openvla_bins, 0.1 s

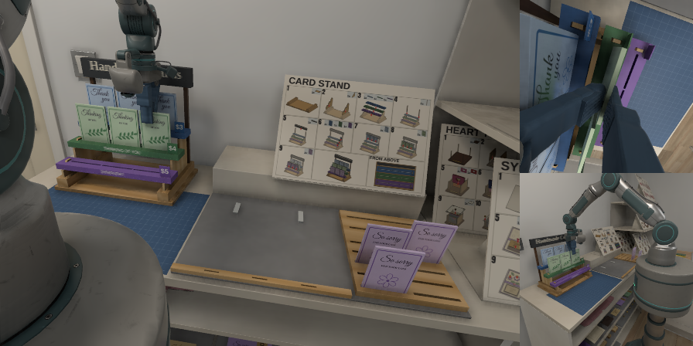R -315 -154 835, -8 89 44, -13 43 -89, 3. Base. Camera 478, 8 -89 -45

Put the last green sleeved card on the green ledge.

128 128 128 127 128 128 11 128 128 128
